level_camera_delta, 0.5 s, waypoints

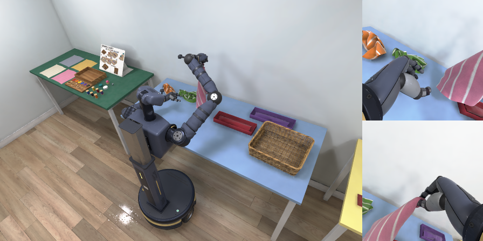R 74 844 1486, 25 90 34, 53 -43 74, 0, tips 14 39 126, 16 53 126, 6 45 63, -11 43 56, -22 42 51. L -134 1175 1524, 90 43 -10, -11 0 -99, 27, tips 15 -18 125, 15 -76 125, 6 -43 74, -10 -40 66, -22 -39 59. Base. Camera 1336, -7 69 72, 99 10 0

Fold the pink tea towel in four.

R500500500t502515495i502485495m500499501r500500500l501499500 L500500500500500500501t500500500i500500500m500500500r500500499l500500500
